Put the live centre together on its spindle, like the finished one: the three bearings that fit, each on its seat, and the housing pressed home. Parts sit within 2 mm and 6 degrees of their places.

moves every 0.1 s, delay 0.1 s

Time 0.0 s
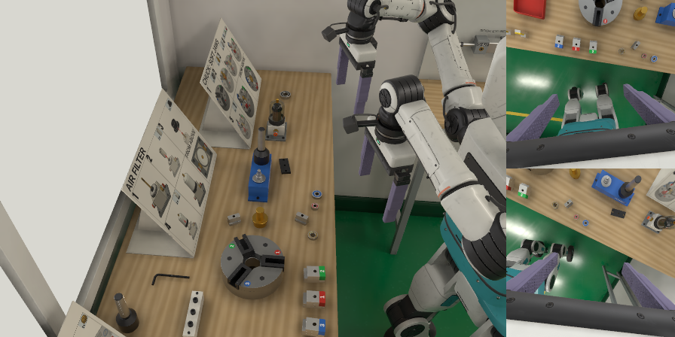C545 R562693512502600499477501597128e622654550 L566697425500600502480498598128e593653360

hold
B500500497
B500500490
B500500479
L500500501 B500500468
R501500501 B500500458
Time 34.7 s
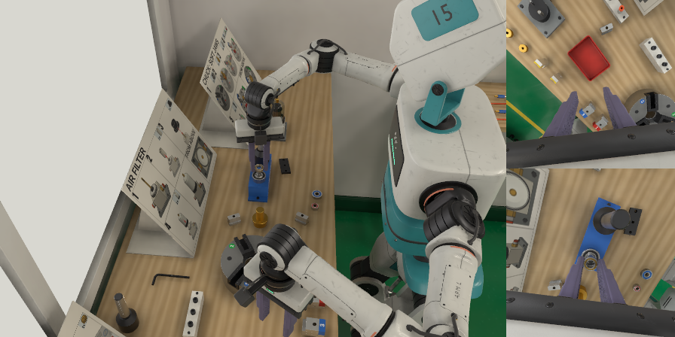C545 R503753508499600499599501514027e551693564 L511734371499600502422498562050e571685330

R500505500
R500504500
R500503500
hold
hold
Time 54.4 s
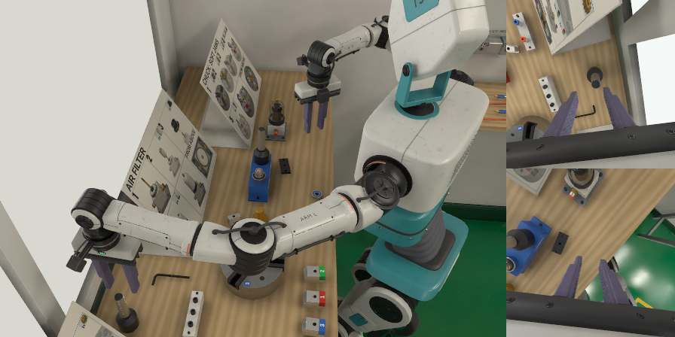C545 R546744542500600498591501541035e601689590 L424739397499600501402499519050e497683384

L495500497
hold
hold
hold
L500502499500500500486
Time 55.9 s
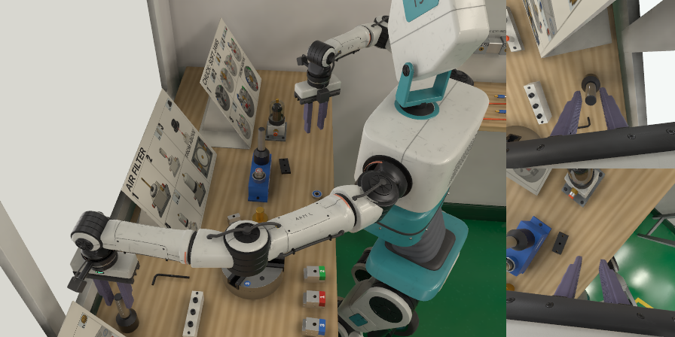C545 R546744542500600498591501541035e601689591 L421754395499600501401499516036e495688385

L500519498
L500517499
L500514499
L500510500499499501500
L500507500
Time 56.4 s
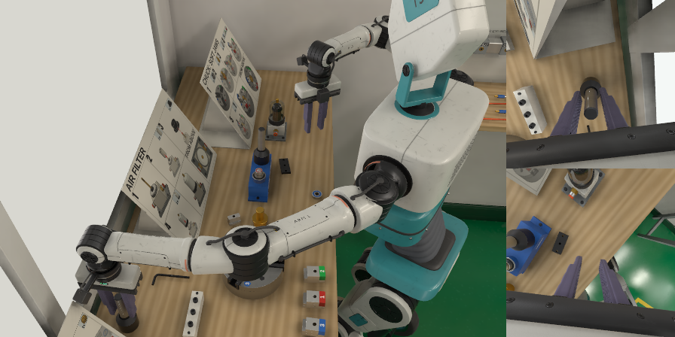C545 R546744542500600498591501541035e601689591 L421763395499600501401499516036e495691385

L500503500500500500500
hold
hold
hold
L500500499500500500464
hold
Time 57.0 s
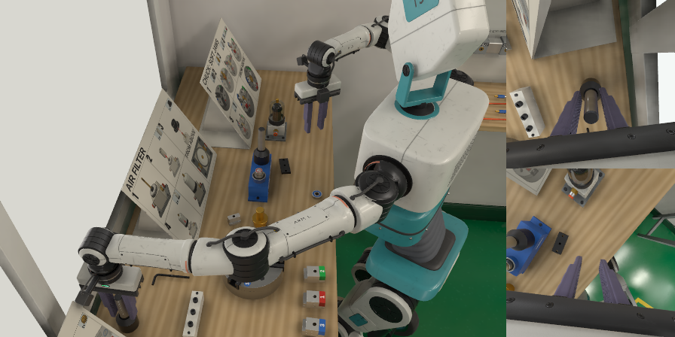C545 R546744542500600498591501541035e601689591 L421765395498600500401498515036e495691385

hold
L500500500
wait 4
L500498500500501500500
L500495500
L500491500500502500500
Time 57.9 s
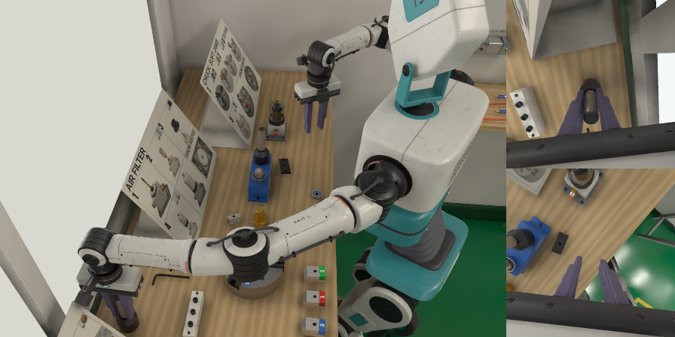C545 R546744542500600498591501541035e601689591 L421765394498600500401498515023e495691385

L500486501500503500500
L501482501500504500500
L500477501500505501500
L501475500500506500500
L502473502501507500500
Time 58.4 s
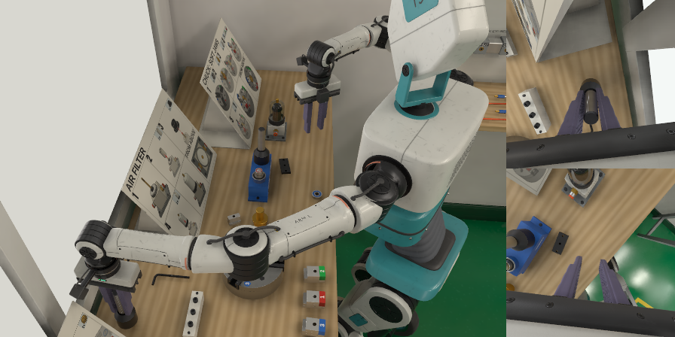C545 R546744542500600498591501541035e601689590 L421758394498600500402498522023e496689384

L502471502500508500500
L503470500500508500500
L507469503500509500500
L513469507500510500500
L521471512500510500500
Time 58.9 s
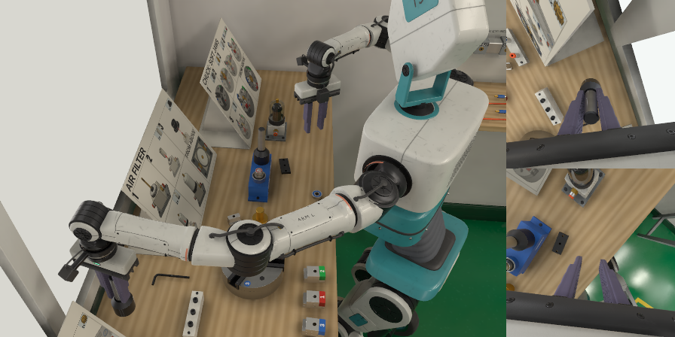C545 R546744542500600498591501541035e601689590 L423743395498600501407498536023e497685384

L527475516500511500500
L531481519500512500500
L533486522501512499500
L532491524501511499500e511501487
L530493527501511499500
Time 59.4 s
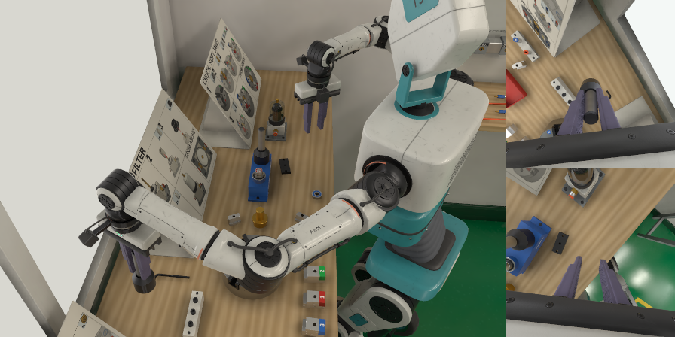C545 R546744542500600498591501541035e601689590 L436732402497600500415498553023e503686374

L529494531500512499500
L528495533500512499500
L525497535501512499500
L523498537501512499500
L521498539500512499500
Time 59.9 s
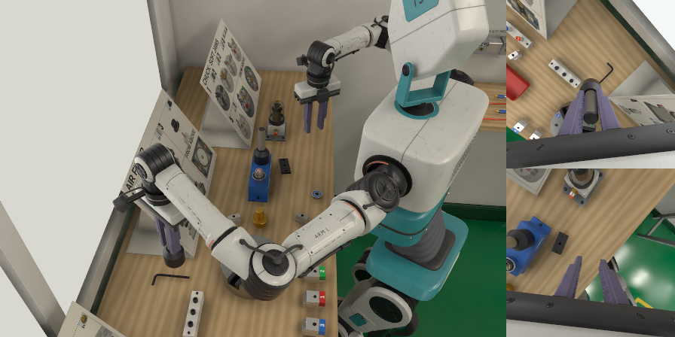C545 R546744542500600498591501541035e601688590 L453730419498600501431498572023e505686372

L519498539500512499500
L518498539500512499500
L518498539501512500500
L516497541501512500500e489487519
L514497541500511500500e488484523
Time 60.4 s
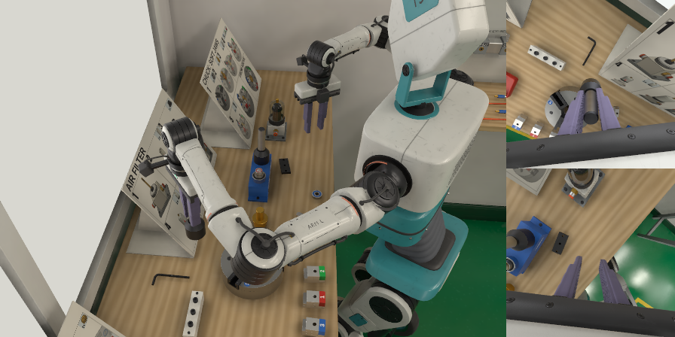C545 R546744542500600498591501541035e601688590 L462730438499600501447499585023e500683379

L514497541500511500500
L516497539501512500500
L518497537501512500500
L519497536500512500500
L519499536500512499500
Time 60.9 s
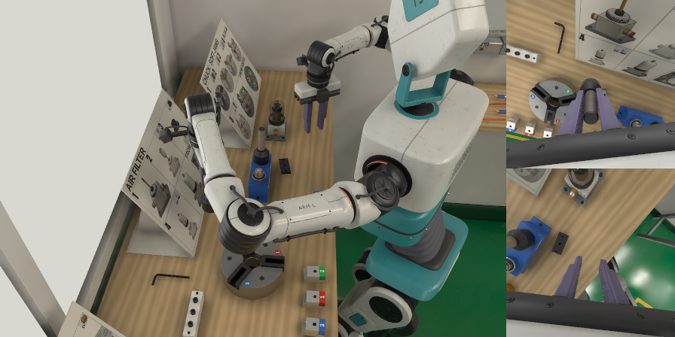C545 R546744542500600498591501541035e601688590 L472729461499600501469498595023e494676392

L518500535500511499500
L519501532501510500500e495491523
L521502528501510500500
L521501525500509500500
L521500523500508500500
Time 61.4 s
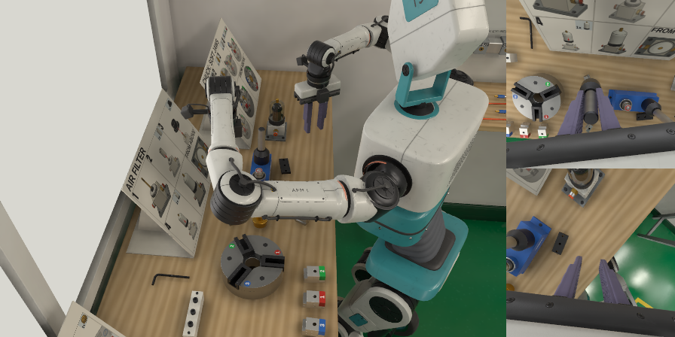C545 R546744542500600498591501541035e601688590 L482730479500600501489499599023e490672405

L520500520501508500500
L518500517501507500500
L516500514500506500500
L514501512500506500500
L513500511500505500500
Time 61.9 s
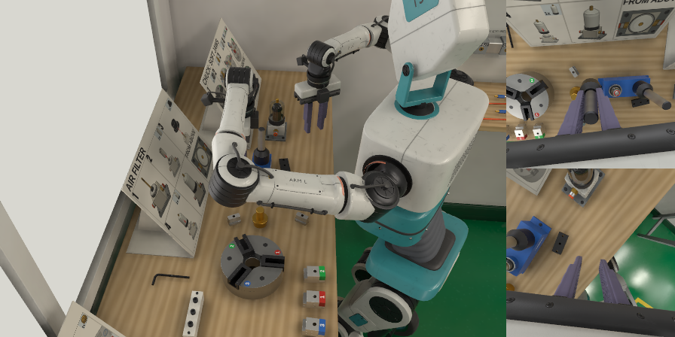C545 R546744542500600498591501541035e601688590 L493731489500600501503499600023e489671415

L510499509500504499500
L507499506
L504499504500501500500
hold
L501498500
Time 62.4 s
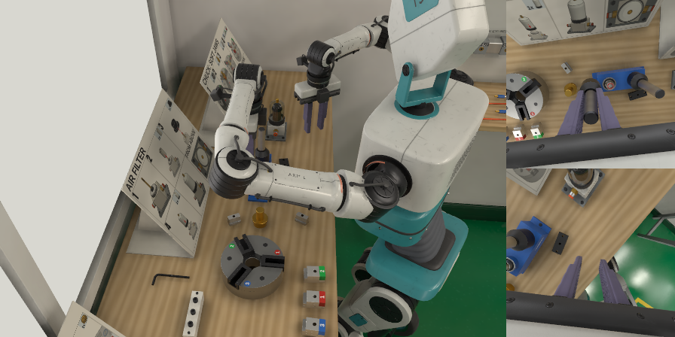C545 R546744542500600498591501541035e601688590 L497732493501600501509499600023e489671420

hold
hold
L501498502
L502498505e501496504
L504498507e501495507
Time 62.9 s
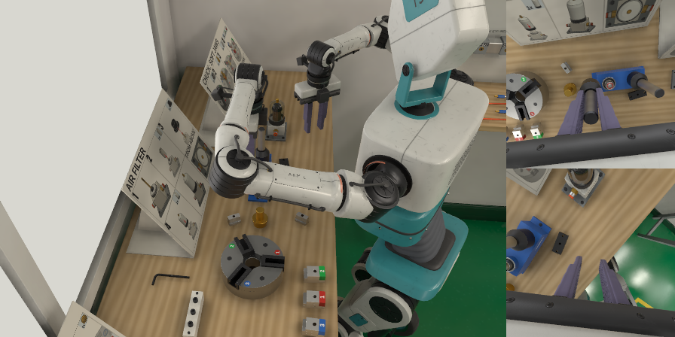C545 R546744542500600498591501541035e601688591 L498732494500600501509499600023e489670420

L505497509e501496509
L506498513500501500500e501497512
L507498515
L507499516
L506501517501500500500
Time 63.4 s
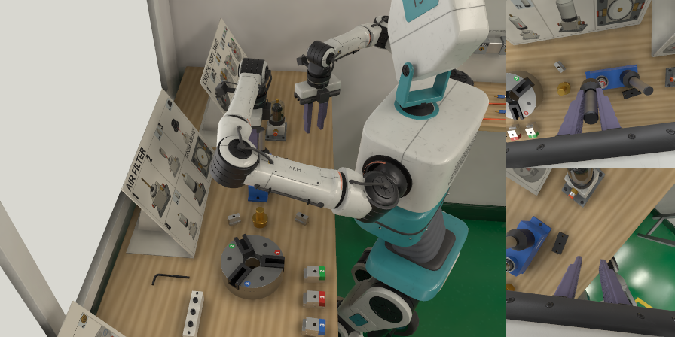C545 R546744542500600498591501541035e601689590 L500732499500600501510499599023e489669426

L506505515
L505509512
L503513506
L501516502
L501516500
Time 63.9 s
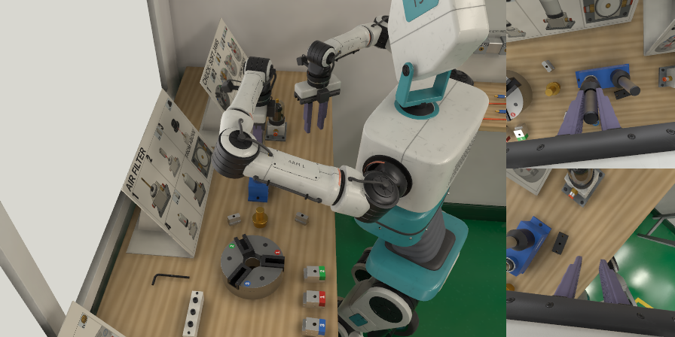C545 R546744542500600498591501541035e601689590 L503736506500600502510498599023e490670433

L501515500
L501512500
L500510500
L500507501
L500504500
